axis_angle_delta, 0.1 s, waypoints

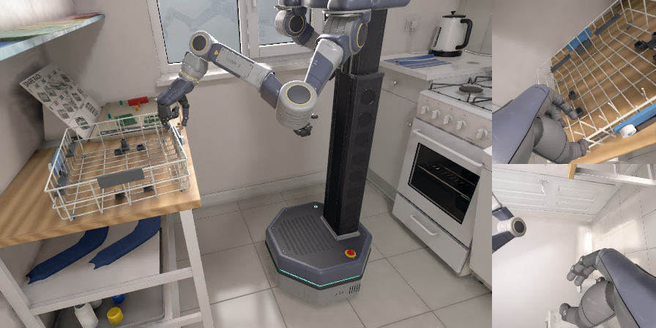R 74 17 863, -34 85 40, 76 50 -41, 35, tips 15 22 124, 24 72 126, 7 72 125, -10 40 66, -22 39 59. L 593 174 995, 0 0 -100, -99 -12 0, 20, tips 15 -22 124, 15 -72 126, 7 -44 74, -10 -40 66, -22 -39 60. Base. Camera 574 1047 1328, -18 -85 -50, -97 24 -6

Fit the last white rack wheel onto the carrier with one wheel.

right position: 0.0 -0.1 -0.1; rotation: -0.43 -0.86 0.28 0.7; gripper: 3.5; thumb: 0.0 0.0 0.0; index: 0.0 0.0 0.0; middle: -0.1 0.0 0.0; ring: 0.0 0.0 -0.1; little: 0.0 0.0 -0.1
left position: 0.0 -0.5 0.0; gripper: 2.0; thumb: 0.0 -0.1 0.0; index: 0.0 0.0 0.0; middle: 0.0 0.0 0.0; ring: 0.0 0.0 0.0; little: 0.0 0.0 0.0
base: -0.1 0.0 0.0
